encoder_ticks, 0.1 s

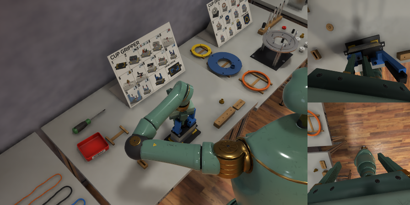R joints 141 84 -111 131 -119 130 -129, 330 -360 233, -1 0 -100, -77 -64 0, 110. L joints 78 65 -67 125 -136 122 19, 399 289 122, 0 0 -100, 5 -100 0, 21. Torso joints 305. Base. Camera -325 598 1184, 62 -17 -76, -26 -97 0
3651,3003,787,3537,692,3525,584,110,2936,2793,1286,3472,496,3433,2259,21,305,0,0,2048

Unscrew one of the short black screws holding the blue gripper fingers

3651,3002,787,3537,693,3525,584,110,2970,2798,1248,3471,518,3409,2028,23,305,0,0,2048
